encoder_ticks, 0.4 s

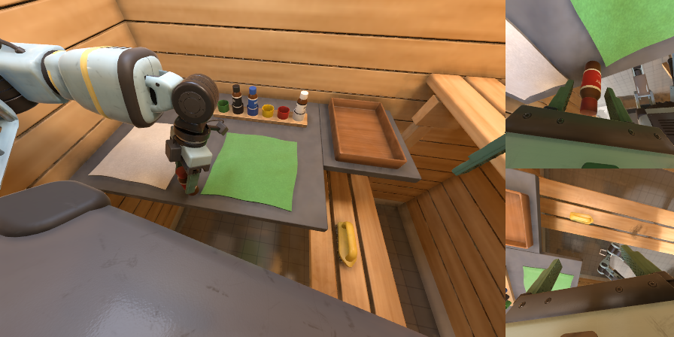R joints 149 58 -89 122 114 -102 -58, 400 -255 1022, 0 0 -100, -82 -57 0, 110. L joints 134 50 -106 123 107 -100 37, 359 262 863, -35 24 -91, -58 -82 0, 58. Torso joints 333. Base. Head 20 54. Camera 206 25 1223, 55 20 -81, 34 -94 0
3738,2708,1033,3438,3350,891,1387,110,3568,2620,840,3451,3269,909,2464,58,333,0,0,2048,2276,2668

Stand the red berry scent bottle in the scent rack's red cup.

3738,2708,1033,3438,3350,891,1388,110,3571,2615,821,3450,3261,926,2463,58,333,0,0,2048,2275,2668
